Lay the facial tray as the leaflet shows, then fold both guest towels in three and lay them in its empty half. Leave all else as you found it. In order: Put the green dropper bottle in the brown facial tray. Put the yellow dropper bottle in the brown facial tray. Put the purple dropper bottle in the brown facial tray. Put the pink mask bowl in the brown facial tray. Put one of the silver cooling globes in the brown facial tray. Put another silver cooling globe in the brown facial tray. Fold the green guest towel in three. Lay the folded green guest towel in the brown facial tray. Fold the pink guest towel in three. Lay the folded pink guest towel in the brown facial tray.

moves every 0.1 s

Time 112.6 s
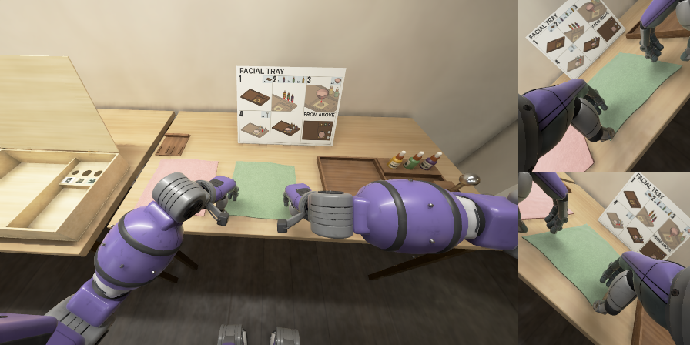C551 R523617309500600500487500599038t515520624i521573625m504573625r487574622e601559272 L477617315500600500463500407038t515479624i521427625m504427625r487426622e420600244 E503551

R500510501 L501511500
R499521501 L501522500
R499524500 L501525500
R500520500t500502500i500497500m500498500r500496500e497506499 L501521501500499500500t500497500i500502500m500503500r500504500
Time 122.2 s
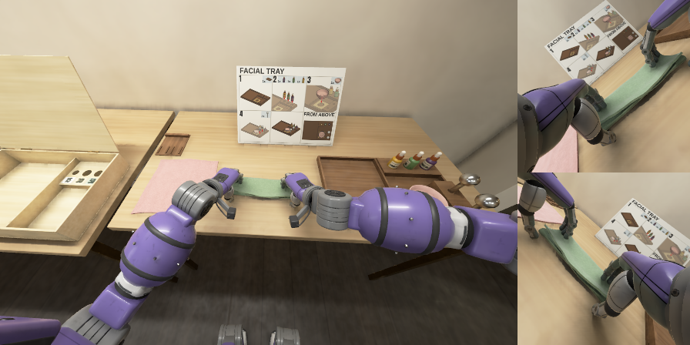C551 R525625328493597524472475593052t515514624i521580625m504580625r488581622e603563266 L479625333508597523469524408053t515487625i521420626m504420625r487419622e427603240 E503551

R502503505507500502500t500512500i500490500m500491500r500490500e501504495 L501504505506500498500t500488500i500510500m500510500r500510500
R502503507509500503500t500512500i500488500m500488500r500488500 L500505506509500497500t500488500i500512500m500512500r500512500
R502503507511500504500t500510500i500488500m500488500r500488500 L500505507512499496500t500489500i500513500m500512500r500513500
R502503505513501504500t500510500i500489500m500488500r500488500 L500505505513499496500t500490500i500511500m500511500r500511500
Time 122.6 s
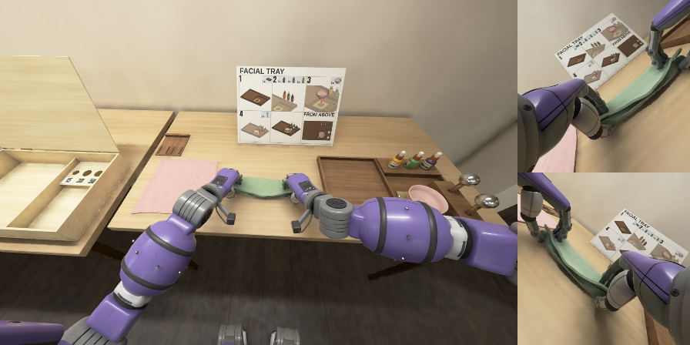C551 R525625331488592538473461588021t515529624i521565626m504565625r488566622e604566263 L480625336513592537471539413022t515472624i521435626m504435626r487435622e427604236 E503551

R502503503512500503500t500502499i500497499m500499499r500494500 L500504503511500496500t500493500m500506500r500506500
Rt500507498i500495498m500499499r500494500 L500503502506500498500t500498500m500504499r500504500
Rt500510497i499493498m500497499r500495500 Lt499498500
L499501501501500500500i500504499m500502500r500506500
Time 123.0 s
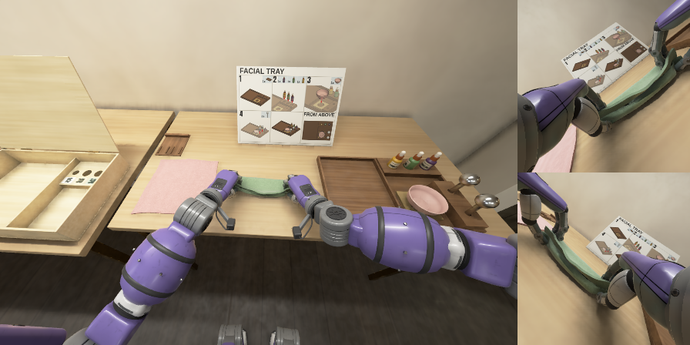C551 R525626331486588545474453584008t516538622i521559625m504562624r488558622e604569259 L480626337515589544472547416011t516466624i521440626m504440625r487440622e428604232 E503551

L499501500t500495498i500506498m500503499r500506500
Ri500495499 Lt500491497i499508498m500505499r500506499
Rr500499500 Li499507498
Ri500494498m500498499
Rt501506498r500499500 Li500507498
Lt500492498m500503499r500502500
hold
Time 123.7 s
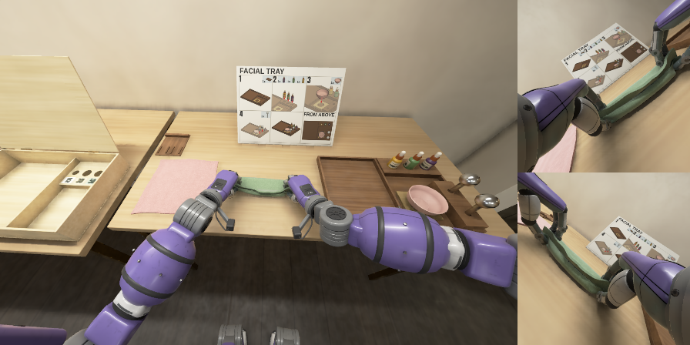C551 R525626332486588545474453584007t516538623i521559625m504560624r487556622e604570259 L480626337515588544472547416005t516463623i521444625m504443625r487447622e427604231 E503551

R500496502498501499500 L500496502497500501500
R500488504493501498500 L501489504493500502500t500491498i499507498r500502500
R500479507489500497500 L501479507489500504500t500491497m500503499
R500471509485500495500e501467525 L502471508485500505500i500508497
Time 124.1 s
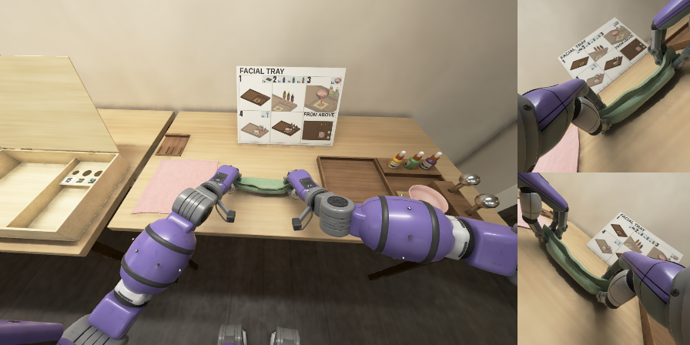C551 R526621333489592537473462588006t516538623i521558625m504560624r488556622e604565263 L480621338512592536470538412005t516463624i521444626m504443625r487449622e427603238 E503551

R499464510483500495500e499461529 L502464509483500505500t500490497m501504499r500501500
R499459511482500495500e496459529 L502458510482500506500
R496459511483502495500e490463528 L500458515483503506500t500490497
R491458512484507496500 L497459524485508506500m500503499
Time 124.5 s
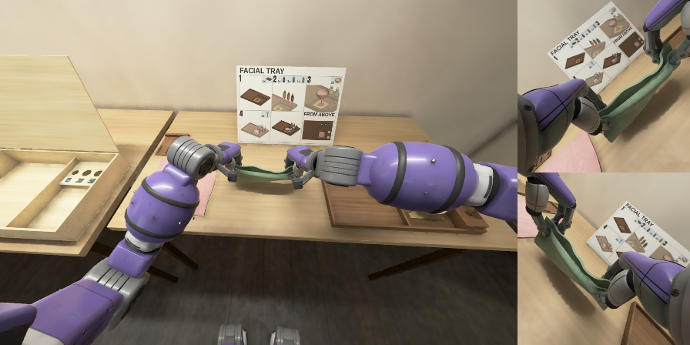C551 R525604337497599513473487595006t516538623i521558624m504560624r488556622e602548275 L480604342504599512467512406004t516464624i522444625m505445625r487450622e431597263 E503551

R484469511488512497500 L492468532489513504500i499508498
R478480510492517498500 L487479538494517503500
R475489509496520499500 L484489540497520501500r500501500
R473495509499521500500 L485495539499521500500t500488496i499508497m500503499
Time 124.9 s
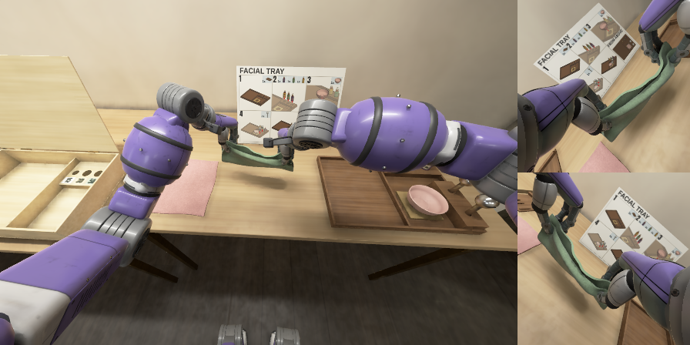C551 R517595341500600500496500600006t515538623i521558624m504560624r488556622e589544287 L476595357500600499445499417004t517464624i521445626m504445625r487450622e431583282 E503551

R472498509500521500500r500499500e459501522 L486497538500520500500
R472499509500520500500 L488499537501520500500
R475499508501518500500 L491500532501518500500
R481500506500514500500 L493500524501513500500
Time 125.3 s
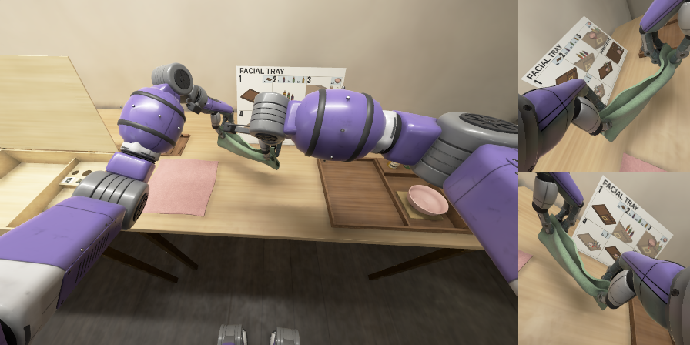C551 R505594345500600500525500597006t515538623i521557624m504560624r488555622e572545296 L471594372500600499423499436004t517464624i521445626m504446625r487451622e432570293 E503551

R489500503500508500500 L496500514501508500500
R496500501 L499500506
hold
hold
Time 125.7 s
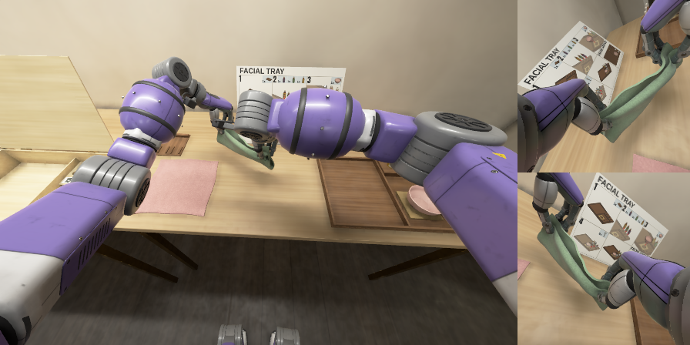C551 R502594346500600500532500595006t514538623i521557624m504560624r488555622e567545297 L470594376500600499418500442004t517464624i521445626m504446625r487451622e434566296 E503551

R500500500
L499500500
hold
L499500500
L499500501
hold
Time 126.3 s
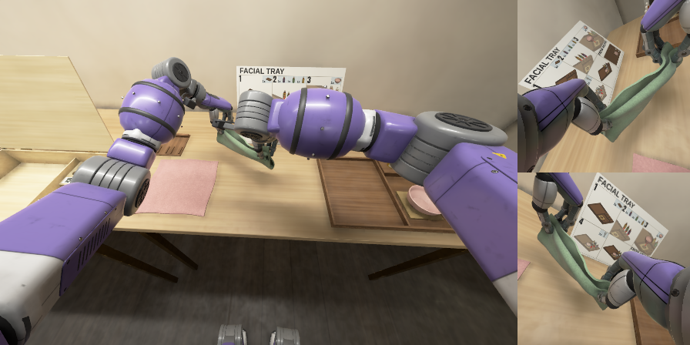C551 R502594346500600500532500595006t514538623i521557624m504560624r488555622e567545297 L470594376500600499419500442004t517464624i521445626m504446625r487451622e434566296 E503551

hold
hold
hold
hold
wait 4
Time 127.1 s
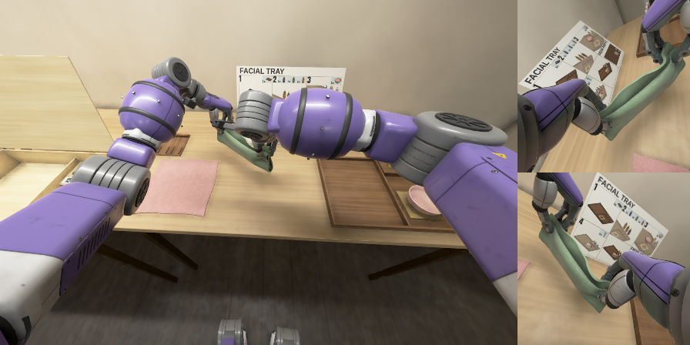C551 R502594346500600500532500595006t514538623i521557624m504560624r488555622e567545297 L470594376500600499419500442004t517464624i521445626m504446625r487451622e434566296 E503551

B500500498
B501501491
B503502480
B505502469
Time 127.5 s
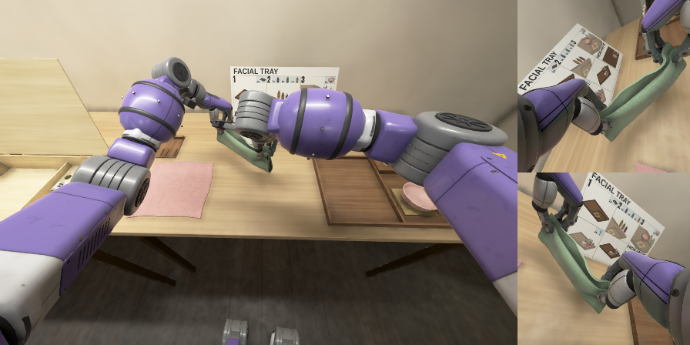C551 R503594346500600500532500595006t514538623i521557624m504560624r488555622e566545298 L470594376500600500419500442004t517464624i521445626m504446625r487451622e433566295 E503551

B507503460
B508504451
B509504444
B510504435
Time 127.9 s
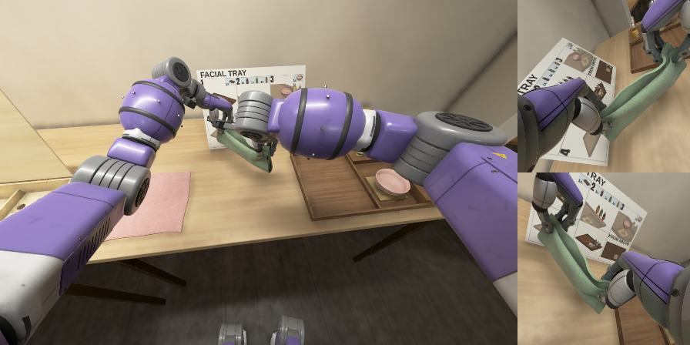C551 R503594346500600500532500595006t514538623i521557624m504560624r488555622e565545298 L470594376500600499419500442004t518464624i521445626m504446625r487451622e432566294 E503551

B510505431
B511505426
B512505423
B513505422
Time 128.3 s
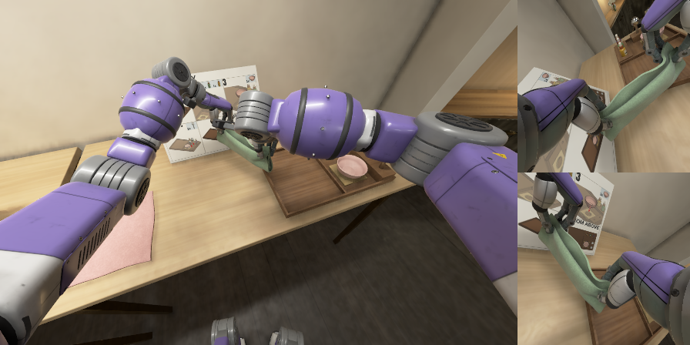C551 R503594346500600500532500595006t514538623i521557624m504560624r488555622e567545297 L470594376500600499419500442004t518464624i521445626m504446625r487451622e434565296 E503551

B513506421
B512506422
B511505425
B511505430
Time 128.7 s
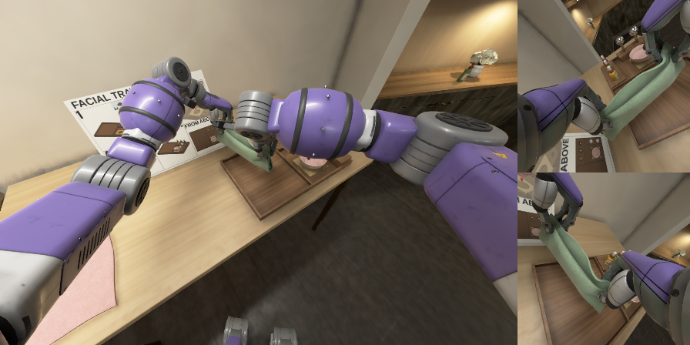C551 R503594346500600500532500595006t514538622i521557624m504560624r488555622e565545298 L470594376500600499419499442004t518464624i521445626m504446625r487451622e432565294 E503551

B510505434
B509504441
B508503449
B507503457
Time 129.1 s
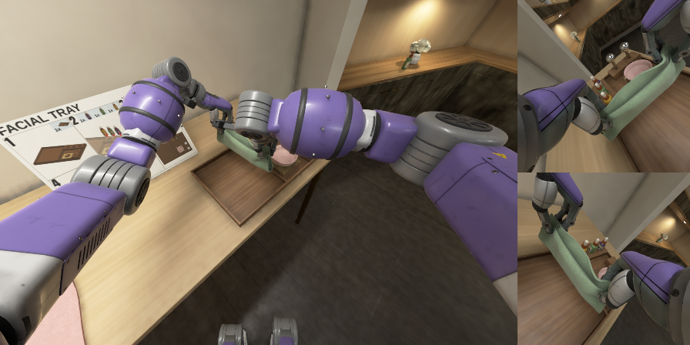C551 R502594346500600500532500595006t514538622i521557624m504560624r488555622e565545298 L470594376500600499419499442004t518464624i521445626m504446625r487451622e433565294 E503551

B505503465
B504502475
B502501487
hold
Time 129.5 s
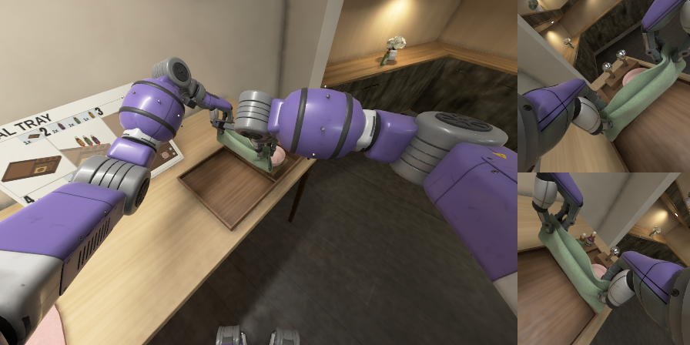C551 R502594346500600500532500595005t514538622i521557624m504560624r488555622e567545297 L470594376500600499419499442004t518464624i521445626m504446625r487451622e434565296 E503551

hold
hold
hold
hold
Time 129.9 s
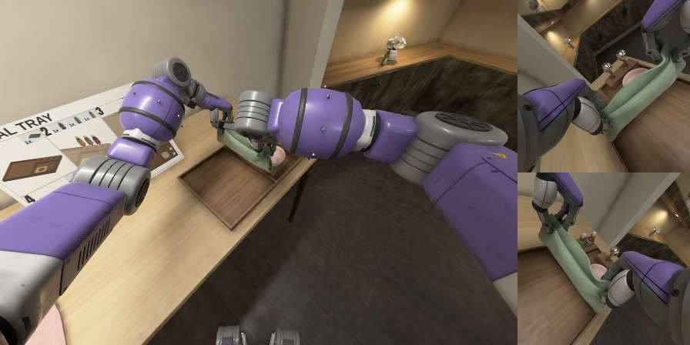C551 R502594346500600500532500595005t514538622i521557624m504560624r488555622e567545297 L470594376500600499419500442004t518464624i521445626m504446625r487451622e434566296 E503551

hold
hold
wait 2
R500502500 L500502499
R499509498 L498509497
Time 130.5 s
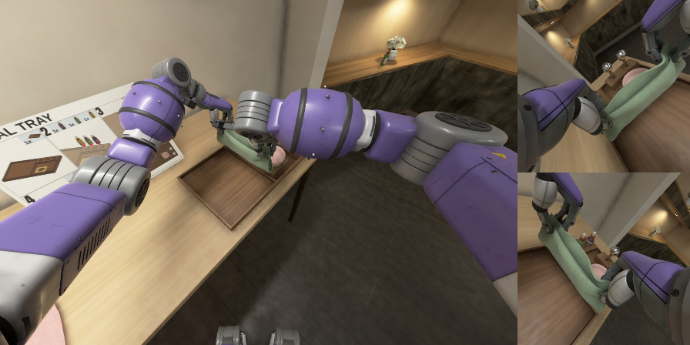C551 R502594346500600500532500595005t514538622i521557624m504560624r488555622e567545297 L470594376500600499419500442004t518464624i521445626m504446625r487451622e434566296 E503551

R497519496501499499500 L496519495501499499500
R497527496503499498500 L496528495502499497500
R498532497505500498500 L497532497503499496500
R498533498506500498500e496516496 L497532498504500495500
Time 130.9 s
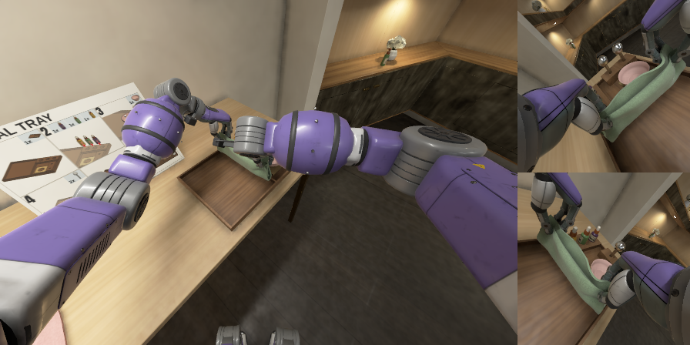C551 R502603345502600503531497595005t514538622i521557624m504560624r488555622e565552296 L468603374503600501419503441003t518464624i521445626m504446625r487451622e432573291 E503551

R498532496507500498500e494515496 L497531497505501494500
R495528492511500497500t502505499e491517496 L494528493507501491500
R492524489514501496500e486518496 L490525489509501488500
R489520486515501495500m501498500 L487520487509500487500
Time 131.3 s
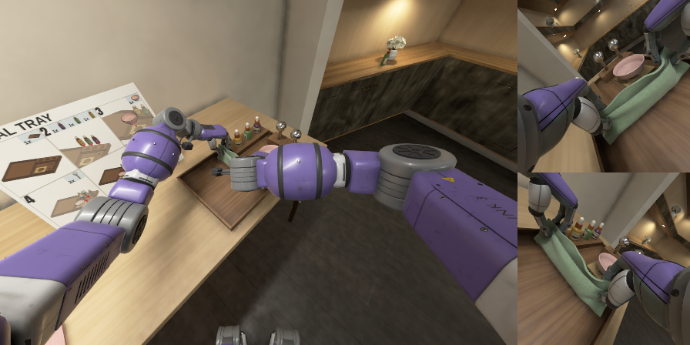C551 R500616343506598516531483594005t514539622i521558624m504560624r488555622e561559294 L467616372514598510420517443003t518463624i521444626m504446625r487451622e429582282 E503551

R489517485516500495500 L487517487509500487500
R491513488513500496500t502505499 L490513489508500489500
R493508492509500497500 L493508492506500493500t498490497
R494504494503500499500t501497500i500502500m500504500r500507501 L495504494502500498500t498498499i500500499m500495500r500492501
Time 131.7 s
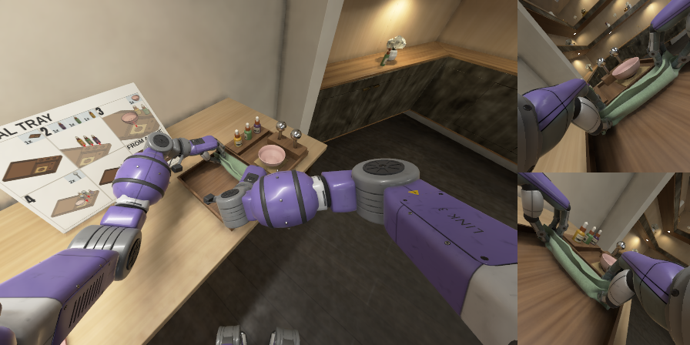C551 R496623338513592537529460587005t514539623i521558625m505560625r488555622e554565292 L462623368532592523425539446003t518463624i521444626m504446625r487451622e427589273 E503551

R495500495498500500500t501482502i500515501m499514501r500515501 L495501495499500501500t497515501i500485501m500484501r499480502
R496496495496500501500t501473502i500523501m500517501r500525500 L496498495497500503500t497526501i500479500m500473501r500469501
R497494496496500501500t500476501i500520500m500518500 L497495496497500503500t498525500i499481499m500478500r501478499
R498493498r500512499 L498493498t499514499i500485498m500487499
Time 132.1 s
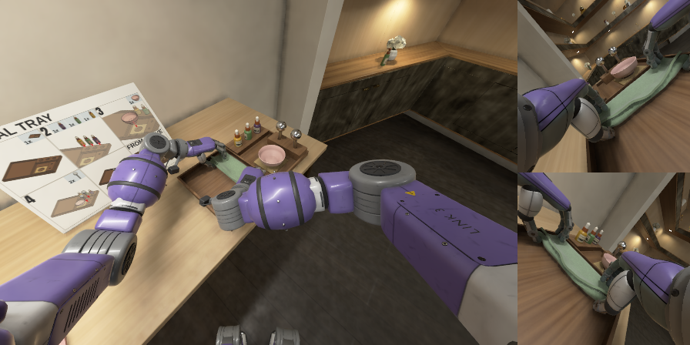C551 R494622335512593534530464589048t515516625i521579626m504578626r487578623e553565292 L460622365529593521424536445047t515485625i521424626m504421626r487422623e425589272 E503551

R498492499499500501500r500506499 L499492498499500501500i500492499r501494498
R498482499495500502500e503489505 L499481499497500504500
R498473499492500503500i500501500e506483508 L499473499495500507500r500497500
R499480499494500502500 L499480499496500506500
